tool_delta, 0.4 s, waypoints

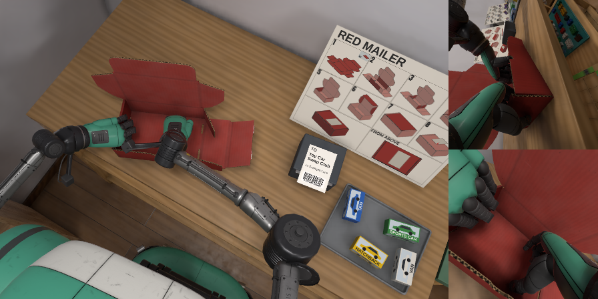R -127 943 374, -1 100 0, 0 0 100, 46, tips 15 5 125, 14 89 126, 6 44 71, -10 40 62, -21 40 56. L -273 925 390, 9 80 59, -100 8 5, 5, tips 16 -35 124, 21 -54 124, 4 -57 124, -13 -58 121, -27 -58 110. Base. Camera 960, 1 94 34, 100 -2 0

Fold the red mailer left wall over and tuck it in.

R497498514501499500499t500500500i501500500m500500495r500500496l500500497 L497502508503488500495t497482493i499508497m500505498r501504498l501504498 B500500500
